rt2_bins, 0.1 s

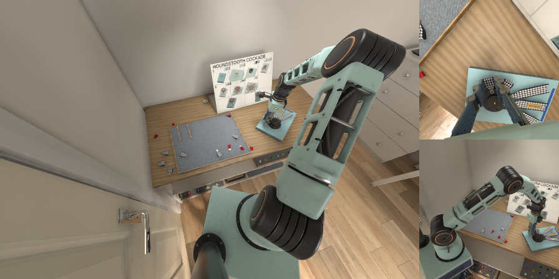R 600 -70 52, 2 0 -100, 100 1 2, 25. Base. Camera -13 150 731, 50 11 -86, 22 -98 0

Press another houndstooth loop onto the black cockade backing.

0 128 128 128 128 128 128 255 128 128 128
